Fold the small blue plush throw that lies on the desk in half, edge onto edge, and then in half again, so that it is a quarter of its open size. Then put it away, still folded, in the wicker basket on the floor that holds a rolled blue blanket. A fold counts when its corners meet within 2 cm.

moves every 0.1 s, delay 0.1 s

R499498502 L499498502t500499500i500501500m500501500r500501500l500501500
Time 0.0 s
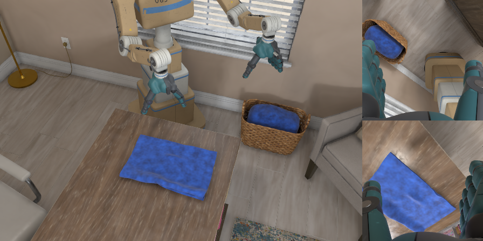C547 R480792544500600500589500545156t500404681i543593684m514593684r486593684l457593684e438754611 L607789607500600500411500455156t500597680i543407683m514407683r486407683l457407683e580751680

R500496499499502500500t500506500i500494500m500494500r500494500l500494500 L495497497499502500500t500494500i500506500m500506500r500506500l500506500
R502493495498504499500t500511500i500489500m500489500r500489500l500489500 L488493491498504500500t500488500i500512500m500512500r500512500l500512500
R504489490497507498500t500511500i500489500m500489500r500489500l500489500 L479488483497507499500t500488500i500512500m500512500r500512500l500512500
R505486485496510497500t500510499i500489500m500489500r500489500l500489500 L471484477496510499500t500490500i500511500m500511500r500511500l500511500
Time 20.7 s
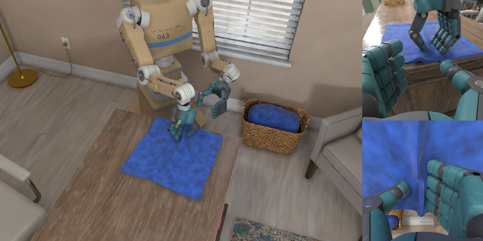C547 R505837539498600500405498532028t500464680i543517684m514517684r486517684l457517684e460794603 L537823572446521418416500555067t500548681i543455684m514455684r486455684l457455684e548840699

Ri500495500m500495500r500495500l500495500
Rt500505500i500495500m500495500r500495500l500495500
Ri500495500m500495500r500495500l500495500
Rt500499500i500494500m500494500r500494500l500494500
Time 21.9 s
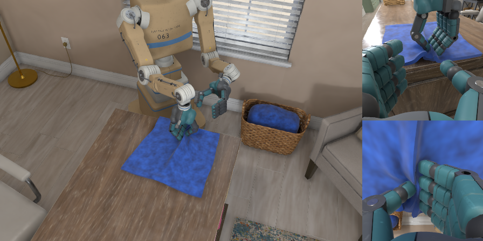C547 R505837539498600500405498532003t500475678i543503682m514503682r486503682l457503682e460794603 L537823571446521418416500555067t500548681i543455684m514455684r486455684l457455684e548840699

hold
Rt500519493
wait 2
R501493500500502500500
R502484498500503500500
R504475497500505500500m500492497r500492497 L498498498
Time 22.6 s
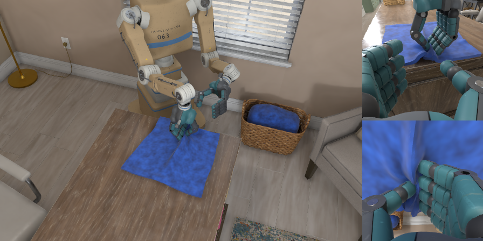C547 R506834538498600501406498534002t500474678i543503682m514503682r486503682l457503682e461792603 L537823571446521418416500555067t500548681i543455684m514455684r486455684l457455684e548840699

R506471498500506500500i500492497 L496499494
R508470498500507500500l500492497 L493499488498500501500
R508471499499508500500 L491500484498500502500
R509471500499509500500 L489501480498500502500
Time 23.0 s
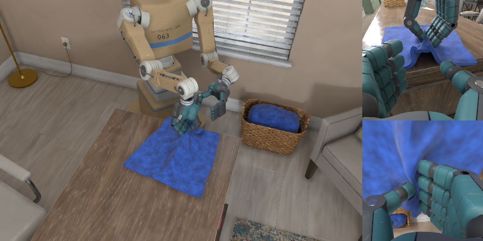C547 R509823537498600501410497544002t500474678i543502682m514502682r486502682l457502682e464781600 L534824566446518418416500555067t500548681i543455684m514455684r486455684l457455684e546839695

R510472501499509499500 L488501479497500501500
R509476502500508499500t500520493 L490501481497500501500
R506482502500506500500 L492499485498499501500
R503489503500504500500 L495499493
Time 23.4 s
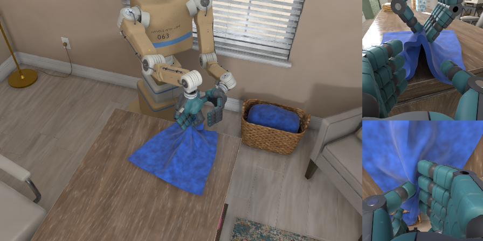C547 R513813536498600501416498554002t500474678i543502682m514502682r486502682l457502682e468772600 L530825557445514417417500555067t500548681i543455684m514455684r486455684l457455684e543836689

Rm500492496r500492496 L499498499
R499498503i500492496l500492496
hold
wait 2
R499496503 L499496502
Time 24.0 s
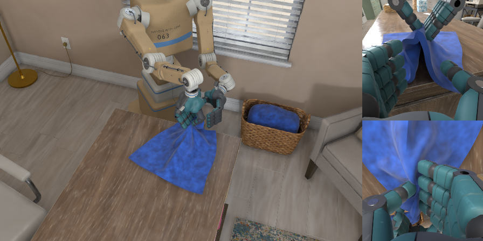C547 R513812536498600501417498555002t500474678i543502682m514502682r486502682l457502682e468771600 L530825556446514417416500555067t500548681i543455684m514455684r486455684l457455684e543836689

R499490503499500500500e503484501 L499490502e504489497
R499481503e503473503 L500481501e504479497
R499473504e503463503 L500473501499500500500e505473496
R499471504e504460503 L500472502e505473496
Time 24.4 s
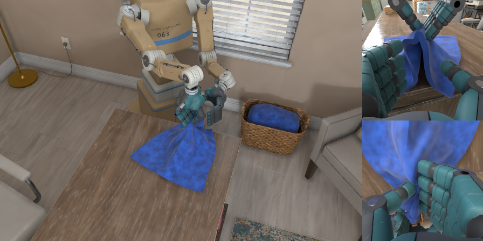C547 R513805536498600501417498555002t500474678i543502682m514502682r486502682l457502682e468764600 L530818556446514417416500555067t500548681i543455684m514455684r486455684l457455684e543830689

R499474503e504461503 L500474502e505474496
R499478503e504464503 L500478501e504475496
R499479504e504466503 L500479501e504476497
R499479504e504466503 L499479502e504476497
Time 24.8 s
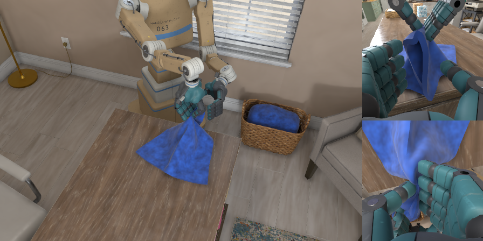C547 R513795536498600501417498555002t500474678i543502682m514502682r486502682l457502682e468751601 L530808556446514417416500555067t500548681i543455684m514455684r486455684l457455684e543820689

R498479504e504465503 L499479502e504475497
R498480504e504464503 L499480502e504475497
R498484504e504467503 L500484501e504475497
R499491504e504476503 L500492501e504483497
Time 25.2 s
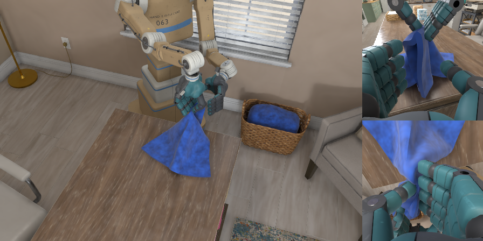C547 R513787536498600501417498555002t500474678i543502682m514502682r486502682l457502682e469740603 L529800556446514417416501555067t500548681i543455684m514455684r486455684l457455684e543810689

R498498505
R498500505
hold
hold
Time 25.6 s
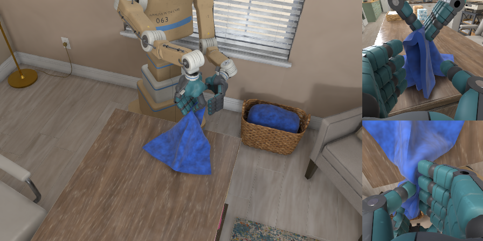C547 R513788536498600501417498555002t500474678i543502682m514502682r486502682l457502682e468740603 L530800556446514417416500555067t500548681i543455684m514455684r486455684l457455684e543809690

hold
hold
hold
hold
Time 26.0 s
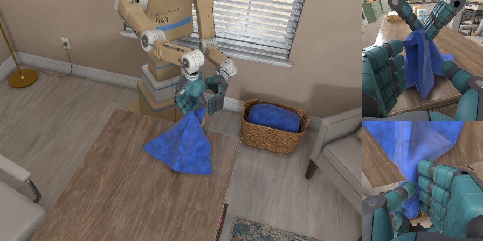C547 R513788536498600501417498555002t500474678i543502682m514502682r486502682l457502682e468740603 L529800556446514417416500555067t500548681i543455684m514455684r486455684l457455684e542809690

hold
hold
hold
hold
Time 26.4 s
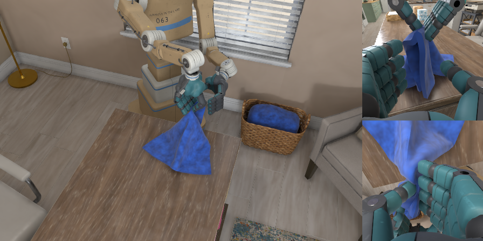C547 R513787536498600501417498555002t500474678i543502682m514502682r486502682l457502682e468740603 L529800556446514417416500555067t500548681i543455684m514455684r486455684l457455684e543809690

hold
hold
hold
hold
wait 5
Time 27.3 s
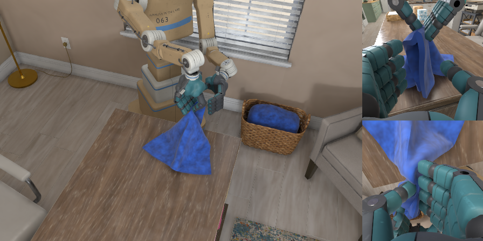C547 R513787536498600501417498555002t500474678i543502682m514502682r486502682l457502682e468740603 L530800556446514417416500555067t500548681i543455684m514455684r486455684l457455684e543809690

hold
hold
L499502494503500505500
L499506486506499509500
L498506483506499509500
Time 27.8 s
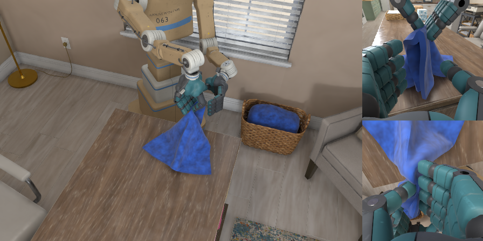C547 R513787536498600501417498555002t500474678i543502682m514502682r486502682l457502682e468740603 L529802553445514417416492554067t500548681i543455684m514455684r486455684l457455684e544807687

L496504484504499506500
L494502487502499504500
L492500489501499502500
L492500490
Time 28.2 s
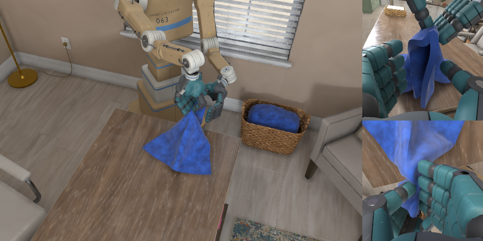C547 R513787536498600501417498555002t500474678i543502682m514502682r486502682l457502682e468740603 L527804546445514418417484553067t500548681i543455684m514455684r486455684l457455684e544803682

L492498491
L496499495
hold
L500498503
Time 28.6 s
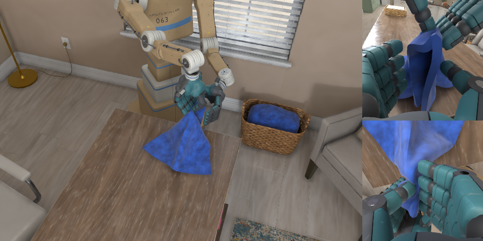C547 R513788536498600501417498555002t500474678i543502682m514502682r486502682l457502682e468740603 L525804543445514417417484553067t500548681i543455684m514455684r486455684l457455684e543801679

hold
hold
hold
hold
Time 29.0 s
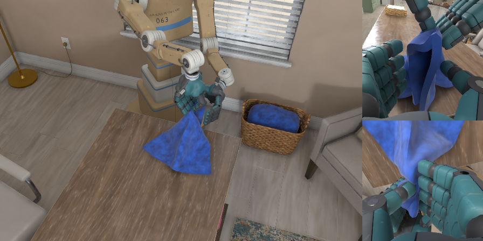C547 R513787536498600501417498555002t500474678i543502682m514502682r486502682l457502682e468740603 L525804543445514417416484553067t500548681i543455684m514455684r486455684l457455684e543802679

hold
hold
hold
hold
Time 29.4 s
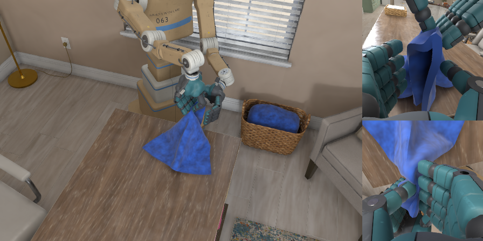C547 R513787536498600501417498555002t500474678i543502682m514502682r486502682l457502682e468740603 L525804543445514417416484553067t500548681i543455684m514455684r486455684l457455684e543802679

hold
hold
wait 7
L497498504t500499500i500501500m500501500r500501500l500501500
L494498505t500495500i500505500m500505500r500505500l500505500
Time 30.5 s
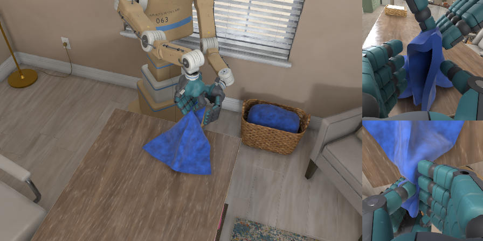C547 R513787536498600501417498555002t500474678i543502682m514502682r486502682l457502682e468740603 L524804543445514417416484553067t500547681i543455684m514455684r486455684l457455684e542802680

L493497506
L494497506t500495500i500505500m500505500r500505500l500505500
L497497505t500495500i500505500m500505500r500505500l500505500
L500497504t500495500i500505500m500505500r500505500l500505500
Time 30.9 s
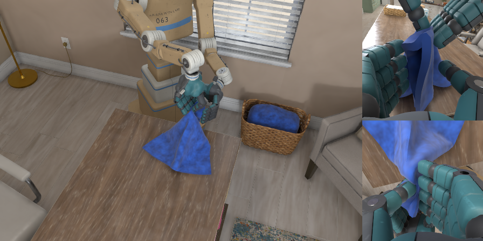C547 R513787536498600501417498555002t500474678i543502682m514502682r486502682l457502682e468740603 L522804545445514417416484552057t500543681i543460684m514460684r486460684l457460684e540803681

R499498505500500500500 L501496504t500495500i500505500m500505500r500505500l500505500
L501496505t500494500i500505500m500505500r500505500l500505500
L501496505t500494500i500505500m500505500r500505500l500505500
L502496505t500494500i500505500m500505500r500505500l500505500
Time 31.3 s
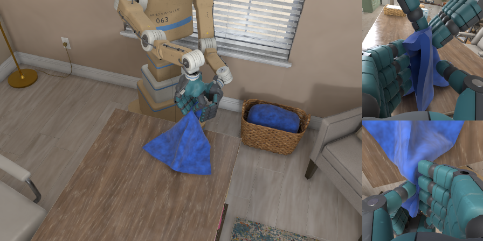C547 R514787536498600501417498555002t500474678i543502682m514502682r486502682l457502682e469740603 L523803546445514417416484552046t500538681i543466684m514466684r486466684l457466684e540804682

L502496504t500494500i500505500m500505500r500505500l500505500
L501496504t500494500i500505500m500505500r500505500l500505500
L501496504t500494500i500505500m500505500r500505500l500505500
L501496505t500494500i500505500m500505500r500505500l500505500
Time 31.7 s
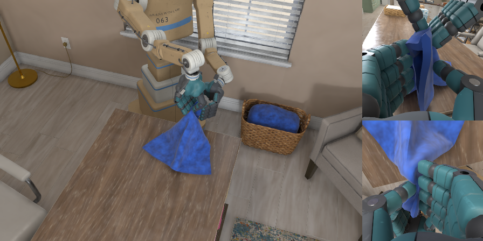C547 R514787536498600501417498555002t500474678i543502682m514502682r486502682l457502682e469740603 L524802547445514417416484553034t500532681i543472684m514472684r486472684l457472684e541805683

Lt500494500i500505500m500505500r500505500l500505500
R498498505 Lt500494500i500505500m500505500r500505500l500505500
Lt500494500i500505500m500505500r500505500l500505500
Lt500494500i500505500m500505500r500505500l500505500
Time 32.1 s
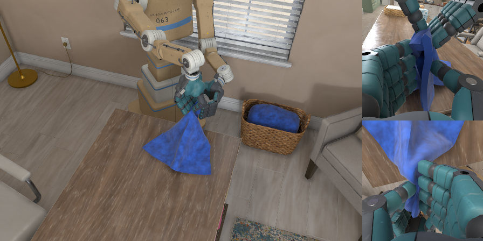C547 R513787536498600501417498555002t500474678i543502682m514502682r486502682l457502682e468740603 L524802547445514417416484553022t500526681i543478684m514478684r486478684l457478684e541805683

Lt500494500i500505500m500505500r500505500l500505500
Lt500494500i500505500m500505500r500505500l500505500
Lt500494500i500505500m500505500r500505500l500505500
Lt500494500i500505500m500505500r500505500l500505500
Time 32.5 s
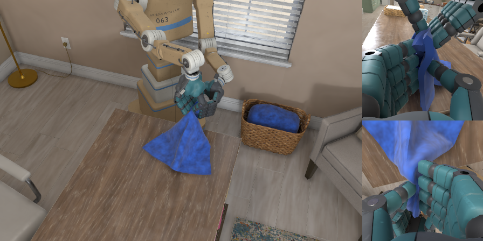C547 R513787536498600501417498555002t500474678i543502682m514502682r486502682l457502682e468740603 L524802547445514417416484553011t500520681i543484684m514484684r486484684l457484684e541805683

L500497502t500494500i500505500m500505500r500505500l500505500
Lt500494500i500505500m500505500r500505500l500505500
Lt500494500i500505500m500505500r500505500l500505500
Lt500494500i500505500m500505500r500505500l500505500
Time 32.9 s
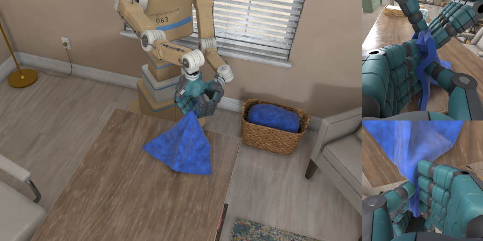C547 R513787536498600501417498555002t500474678i543502682m514502682r486502682l457502682e468740603 L524802547445514417416484553000t500515681i543489684m514489684r486489684l457489684e541805683

Lt500494500i500506500m500506500r500506500l500506500
Lt500498499i500506499m500506499r500506499l500506499
Lt500495498i500503499m500503499r500503499l500503499
Lt500484493i500507497m500507497r500507497l500507497
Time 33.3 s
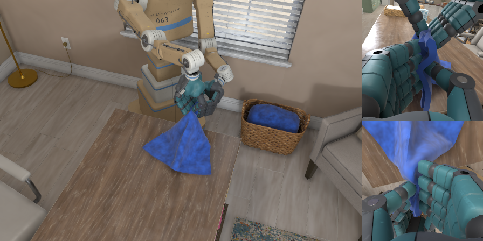C547 R513787536498600501417498555002t500474678i543502682m514502682r486502682l457502682e468740603 L524802547445514417416484553000t500515682i543491685m514491685r486491685l457491685e541805683

Lt500475488i500510495m500511495r500510495l500510495
Lt500471485i500513494m500513494r500513494l500513494
hold
hold
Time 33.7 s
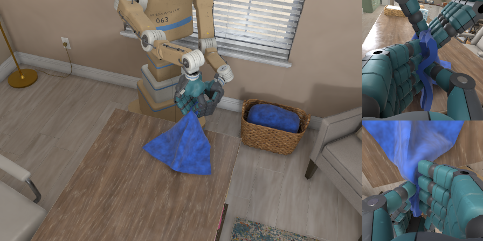C547 R513787536498600501416498555002t500474678i543502682m514502682r486502682l457502682e468740603 L524802547445514417416484553000t500514681i543492684m514492684r486492684l457492684e541805683

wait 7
Lt500473486i500511495m500511495r500511495l500511495
Lt500488493i500499498m500499498r500499498l500499498
L500499502t500515499i500482500m500482500r500482500l500482500
Lt500527500i500475500m500475500r500475500l500475500
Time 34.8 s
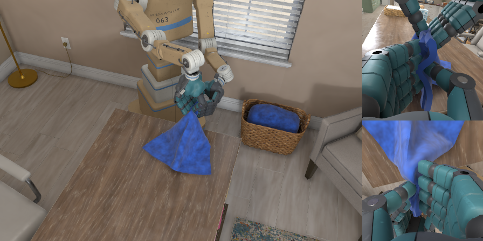C547 R513787536498600501416498555002t500474678i543502682m514502682r486502682l457502682e468740603 L524802547445514417416484553000t500513680i543488684m514488684r486488684l457488684e541805683

L500499502t500531500i500469500m500467500r500467500l500469500
L501499502499500500500t500527500m500478500r500478500
L501501501498500499500t500516499m500487499r500487499
L501502500
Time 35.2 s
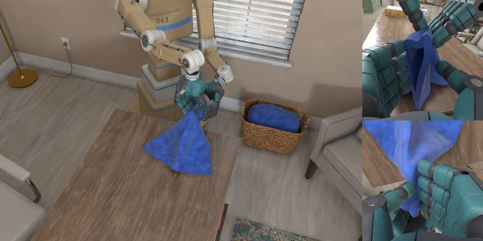C547 R513787536498600501417498555002t500474678i543502682m514502682r486502682l457502682e468740603 L524803547446513417416485553058t500542681i543458684m514458684r486458684l457458684e541805683

L501502500498500500500
L502502500497500500500
L503503500497500499500
L502503499497500499500
